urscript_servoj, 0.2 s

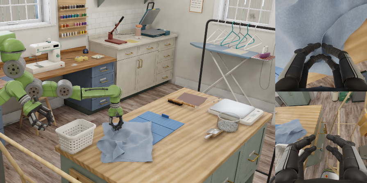R joints -55 -37 96 66 2 -98 160, 455 137 1162, 73 24 -64, 20 -97 -14, 28, tips 19 -22 146, 18 22 147, -18 22 147, -18 -22 147. L joints 52 35 40 16 34 -107 34, 446 663 945, 4 4 -100, -61 -79 -6, 0, tips 18 7 147, 18 -8 147, -18 -5 146, -18 4 148. Torso joints 784. Camera 1706 -711 1924, -58 73 -36, 77 64 5
servoj([-0.9610, -0.6511, 1.6687, 1.1593, 0.0373, -1.7114, 2.7957]) # right
rq_move(199) # right
set_thumb([0.019, -0.022, 0.146]) # right
set_index([0.018, 0.022, 0.147]) # right
set_middle([-0.018, 0.022, 0.147]) # right
set_ring([-0.018, -0.022, 0.147]) # right
servoj([0.9061, 0.6182, 0.6932, 0.2868, 0.5960, -1.8662, 0.5978]) # left
rq_move(255) # left
set_thumb([0.018, 0.007, 0.147]) # left
set_index([0.018, -0.008, 0.147]) # left
set_middle([-0.018, -0.005, 0.146]) # left
set_ring([-0.018, 0.004, 0.148]) # left
set_torso([0.784])

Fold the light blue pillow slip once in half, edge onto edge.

servoj([-0.9606, -0.6513, 1.6664, 1.1592, 0.0361, -1.7082, 2.7952]) # right
rq_move(198) # right
servoj([0.9084, 0.6108, 0.7004, 0.2990, 0.6061, -1.8864, 0.6060]) # left
set_thumb([0.018, -0.026, 0.123]) # left
set_index([0.018, 0.038, 0.110]) # left
set_middle([-0.018, 0.038, 0.110]) # left
set_ring([-0.018, -0.042, 0.108]) # left
set_torso([0.785])
